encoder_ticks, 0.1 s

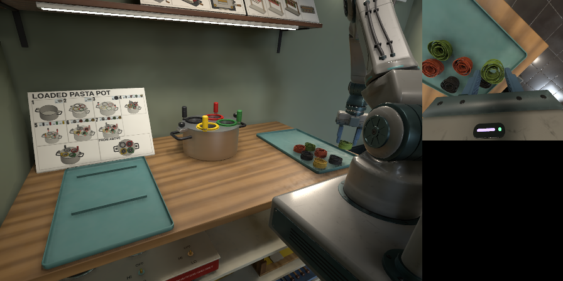R joints 25 38 -30 111 30 39 -26, 373 -360 969, 0 0 -100, -75 -66 0, 49. Torso joints 616. Base. Camera -141 531 1308, 83 -42 -38, -44 -90 2
2335,2483,1701,3308,2390,2489,1758,49,616,0,0,2048

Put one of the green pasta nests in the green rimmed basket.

2253,2434,1682,3326,2354,2515,1806,39,615,0,0,2048
